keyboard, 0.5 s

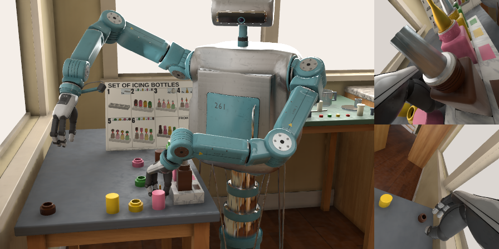R -357 391 1238, -1 100 0, -27 0 -96, 35, tips 16 22 124, 21 72 126, 4 72 126. L -81 571 1241, 0 100 -1, 76 -1 -65, 12, tips 15 -32 124, 22 -62 126, 4 -56 125. Base. Camera 588, 0 26 96, 100 -1 0

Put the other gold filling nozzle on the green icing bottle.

L> a4 r62 w16 e5 x12 thumb 0 -1 -1 index -1 1 -1 middle 0 1 0
